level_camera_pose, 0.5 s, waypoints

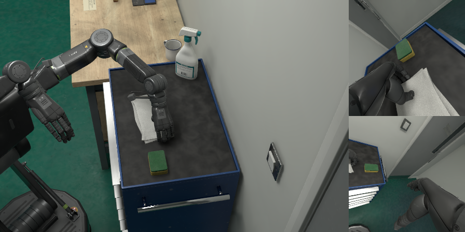R -368 1061 901, 0 100 0, 82 0 -57, 96, tips 15 -12 123, 21 106 124, 4 106 125, -13 107 122, -28 104 102. L -50 1360 1119, -3 100 9, -29 -10 95, 33, tips 15 -22 124, 21 -70 125, 4 -71 125, -12 -71 122, -27 -73 109. Camera 1377, 1 74 67, 100 -1 0
R408765475500600500582500443096t500500500i500500500m500500500r500500500l500500500 L487840530497600509471490595033t500500500i500500500m500500500r500500500l500500500

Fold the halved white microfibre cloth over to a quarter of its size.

L487841531497599510471490595017t500491500i500510500m500508500r500512500l500510500
